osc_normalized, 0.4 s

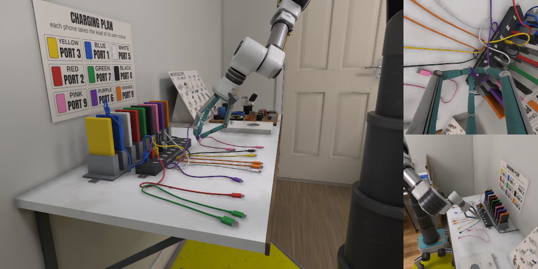R 477 -239 71, 52 -1 -85, 85 -1 52, 12, tips 0 -6 199, 11 10 200, -13 9 200. Base. Camera 214 562 286, 30 -92 -25, -95 -30 -2

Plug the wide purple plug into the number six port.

[0.141, -0.067, -0.165, -0.005, -0.257, 0.006, 1.00, 0.000, 0.000, 0.000, 0.000, 0.000, 0.000, 0.000, 0.000, 0.000, 0.000, 0.000, 0.000]
